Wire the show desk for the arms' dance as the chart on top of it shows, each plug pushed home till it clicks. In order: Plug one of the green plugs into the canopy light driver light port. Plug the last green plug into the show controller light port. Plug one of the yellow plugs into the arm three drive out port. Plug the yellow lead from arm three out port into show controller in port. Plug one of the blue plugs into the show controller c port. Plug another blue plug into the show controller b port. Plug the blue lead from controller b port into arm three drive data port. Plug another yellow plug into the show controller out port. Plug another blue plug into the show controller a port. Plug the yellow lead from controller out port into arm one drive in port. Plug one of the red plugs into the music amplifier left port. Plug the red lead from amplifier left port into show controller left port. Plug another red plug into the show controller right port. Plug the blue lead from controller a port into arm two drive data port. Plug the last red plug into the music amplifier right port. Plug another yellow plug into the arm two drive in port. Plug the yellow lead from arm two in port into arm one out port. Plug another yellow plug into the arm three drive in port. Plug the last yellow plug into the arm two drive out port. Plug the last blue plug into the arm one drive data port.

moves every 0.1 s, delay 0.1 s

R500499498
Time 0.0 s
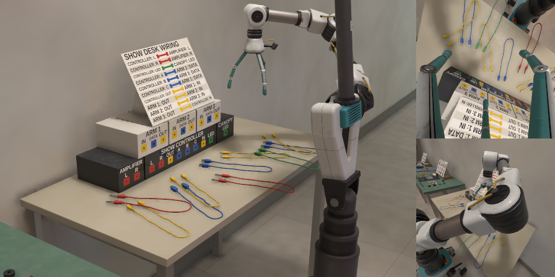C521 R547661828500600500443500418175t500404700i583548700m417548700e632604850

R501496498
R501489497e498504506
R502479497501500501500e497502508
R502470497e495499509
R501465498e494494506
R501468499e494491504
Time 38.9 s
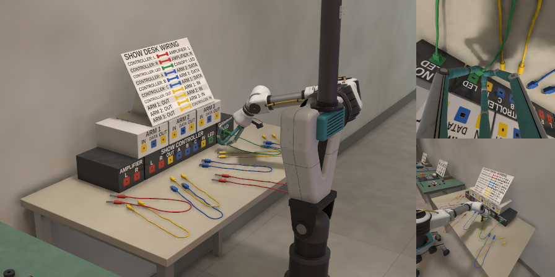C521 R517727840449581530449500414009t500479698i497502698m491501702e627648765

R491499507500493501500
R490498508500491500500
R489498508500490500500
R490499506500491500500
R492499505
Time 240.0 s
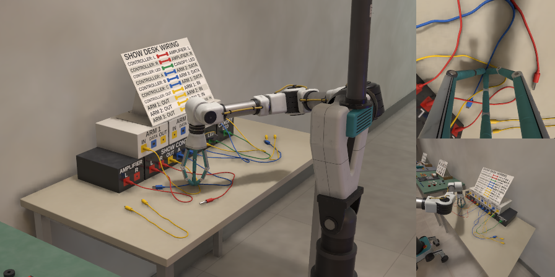C521 R490732748495600500504500400001t500492700i505504699m495504699e583656765

R531498502500497504500
R534499502500497505500
R536499503500497505500
R536499502499497504500
R535500503499497504500e543496510
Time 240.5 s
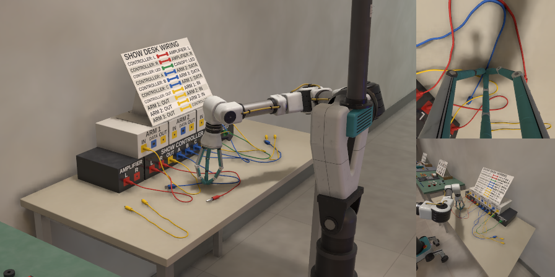C521 R504732750488599499509500400001t500492700i505504699m495504699e602657771

R532500502499497503500
R528499502500497503500
R523499501
R518499500
R511499500
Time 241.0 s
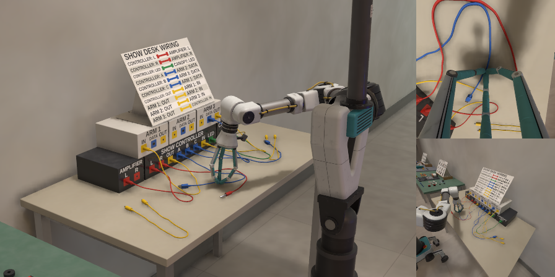C521 R515732751484599498512500401001t500493700i505504699m495504699e615655774

hold
hold
hold
R500499498500500501500
hold
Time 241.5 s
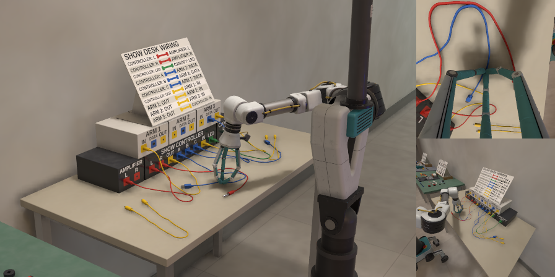C521 R516732751484599498512500401001t500493699i505504699m495504699e616655774

hold
Rt500495500i501499501m500499501
Rt500492499
Rt500491499
Rt500489500
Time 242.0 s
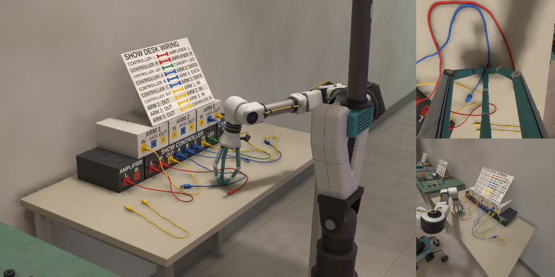C521 R516732751483599498512500401007t500485699i506503700m494503700e617655774

Rt500488501
Rt500487501
Rt500488501
Rt500492500
hold
